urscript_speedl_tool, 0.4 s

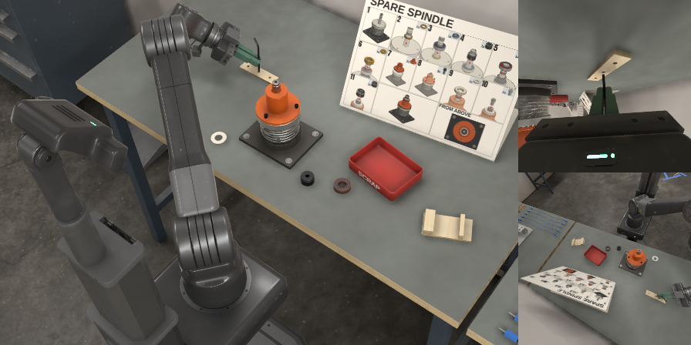R -122 1296 1423, 80 59 -13, 16 0 99, 4. Base. Camera 1349, -7 78 62, 100 9 0

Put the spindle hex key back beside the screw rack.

speedl(in_tool([0.003, 0.000, 0.003, -0.03, 0.01, 0.01]), a=5)
rq_move(255)
set_base([0.000, 0.000, 0.000])
